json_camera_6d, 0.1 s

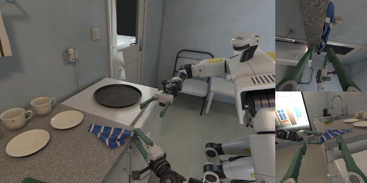R 72 92 804, -56 39 -73, -83 -28 49, 100. L -3 199 707, -48 -41 77, 4 -89 -45, 39. Camera 1412, 4 -89 -45
{"right": {"position": [0.072, 0.092, 0.804], "rotation": [0.013, -0.876, -0.482, -0.829, -0.280, 0.485], "gripper": 0.100}, "left": {"position": [-0.003, 0.199, 0.707], "rotation": [-0.874, 0.183, -0.450, 0.044, -0.893, -0.447], "gripper": 0.039}}

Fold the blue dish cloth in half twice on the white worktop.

{"right": {"position": [0.072, 0.092, 0.804], "rotation": [0.013, -0.876, -0.482, -0.829, -0.279, 0.485], "gripper": 0.100}, "left": {"position": [-0.002, 0.198, 0.707], "rotation": [-0.874, 0.182, -0.451, 0.043, -0.894, -0.445], "gripper": 0.000}}
